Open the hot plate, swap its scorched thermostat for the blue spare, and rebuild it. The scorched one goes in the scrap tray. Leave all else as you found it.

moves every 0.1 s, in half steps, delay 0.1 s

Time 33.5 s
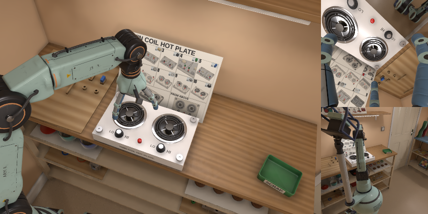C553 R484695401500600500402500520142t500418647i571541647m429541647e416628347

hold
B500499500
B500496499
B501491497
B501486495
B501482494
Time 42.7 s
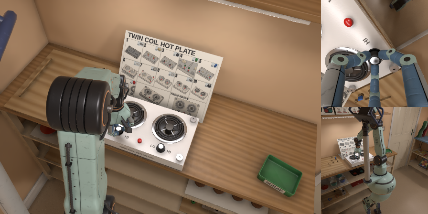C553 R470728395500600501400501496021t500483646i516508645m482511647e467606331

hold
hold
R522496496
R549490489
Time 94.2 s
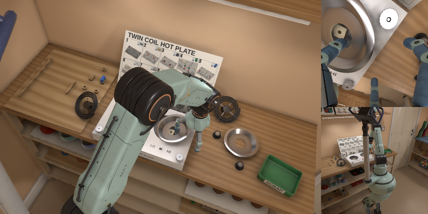C553 R542738397497600501594503466119t500434647i559534647m441534647e496620349

R500498500501500502500t500505499i495497500m505497500
R497496500504500505500t500512500i490494500m510494500
R493494500503500508500i490494500m510494500
R491494501503500510500t500508500i490494500m510494500
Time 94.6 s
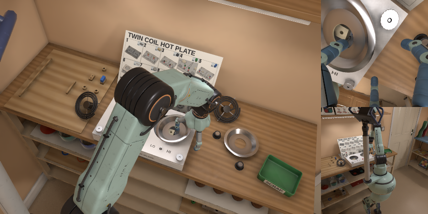C553 R541738397495600503594506466105t500441647i552530647m447530647e496620349

R491494504503500510500i490494500m510494500
R492496503504500509500t500503500i490494500m510494500
R491498501504498509500t500505500i490494500m510494500
R491498501503500510500t500507500i490494500m510494500
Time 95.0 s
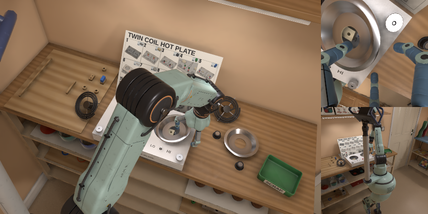C553 R539737398488599505593513466083t500447647i541523647m459524647e497620349

R492498503503500510500t500508500i489494500m511494500
R492500503504500509500t500511500i489494500m511494500
R492502503504500509500t500512500i489494500m511494500
R492504503504500509500t500512500i489494500m511494500
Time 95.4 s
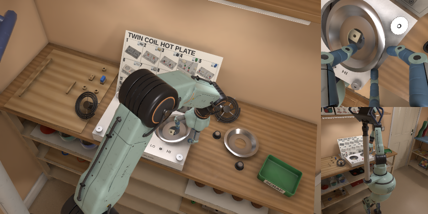C553 R537736398480598508592521467057t500458647i529516647m471517647e498621349

R492504503503500508500t500513500i495497500m505497500
R497504502502500506500t500513500i496498500m505497500
Rt500503499i495497498m505497498
R500500500t500511495i482490492m518490492
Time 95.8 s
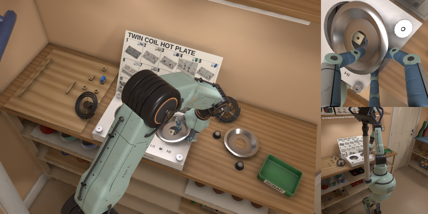C553 R536737399475597509591526467035t500473647i521512647m479512647e500622349

Rt500506498i494497497m506497497
Rt500517494i484491491m516491491
Rt500523489i478487483m522487484
Rt500519491i480488486m520488486
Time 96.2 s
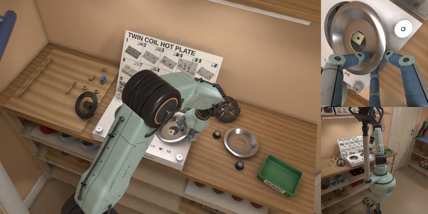C553 R536737399475596509591526467005t500485642i507504640m493504640e500622349

Rt500518490i478488483m522488483
hold
Rt500519489i477488482m523487482
Rt500520488i476487481m524487481
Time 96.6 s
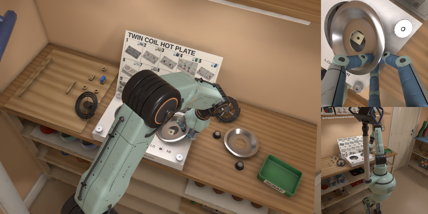C553 R536737399475596509591526467000t500489642i505502640m495503640e500622349

Ri476487480m524487480
Rt500521487i475487479m524486479
Rt500521486i475486478m525486478
hold
R499502498t500521486
hold
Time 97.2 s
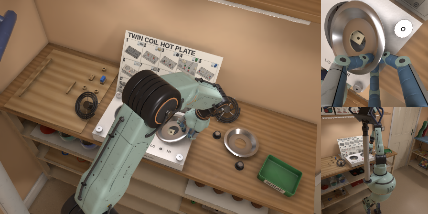C553 R536737399475596509591527467000t500490642i505502641m495503641e500622349

R499500498
hold
hold
R500496500501500504500
R500492500504500509500
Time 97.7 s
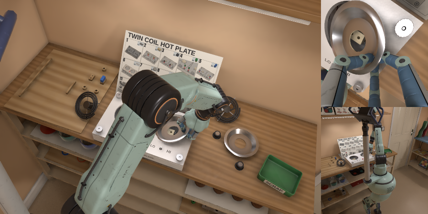C553 R536737399475596509591527467000t500490642i505503641m495503641e500622349

R502486499506500515500
R504476499509498523500
R504466499511498529500
R503462498511500532500
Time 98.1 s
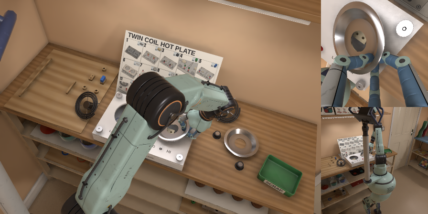C553 R536734399464592513587538469000t500490642i505503641m495503641e503623348

R502466499509500526500
R502476499507500520500
R500488500504500512500
hold
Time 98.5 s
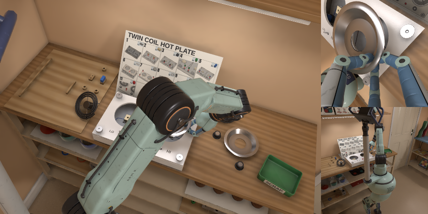C553 R536726399447583519578556472000t500490642i505503641m495503641e508626347

hold
R514500482500506500500
R532500462500514500500
R554506439499524498500
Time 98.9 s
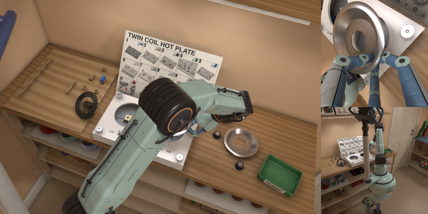C553 R537726398446582520577557471000t500490642i505503641m495503641e509626346

R570512420500532497500
R577522412502534499500
R578534409500534500500
R577548412498534501500
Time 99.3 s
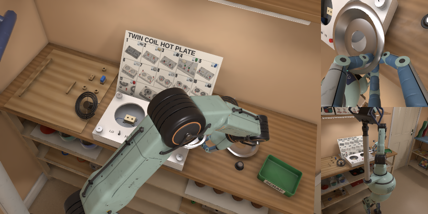C553 R551729382453582532569557455000t500490642i505503641m495503641e515626338

R571554417501532502500
R562560428501528502500
R549562445501520502500
R531560468500512500500
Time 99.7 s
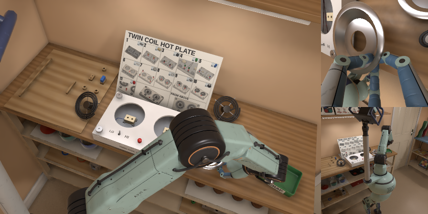C553 R567740364460581543555558440000t500490642i505503641m495503641e526632329

R512550486500506500500
R502534496
R500518500
hold
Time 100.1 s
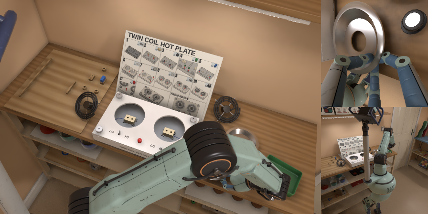C553 R571751360462581546551559437000t500490642i505503641m495503641e533639327

R500502500
hold
hold
Rt500516490i480489484m520488484
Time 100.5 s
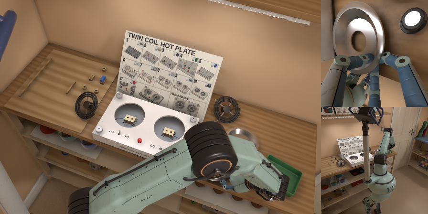C553 R571752360463581546551559437000t500490642i505503641m495503641e533639327

R502498499t500506497i492496495m507496495
Rt500499500i501500500m499500500
R500498497t500497500i503501500m497502500
R502498496t500495500i504502500m496503500
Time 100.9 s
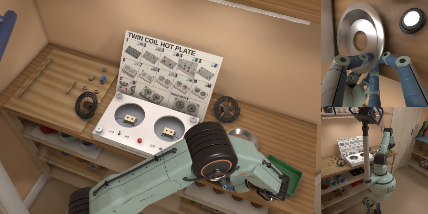C553 R571752360463581546551559437002t500488643i507503642m494504642e533639327

R504494495t500487502i512507503m488507503
R507476493t500486503i514508504m487507504
R507458490t500491502i514509504m488506504
R506452491t500496502i510506503m492504503
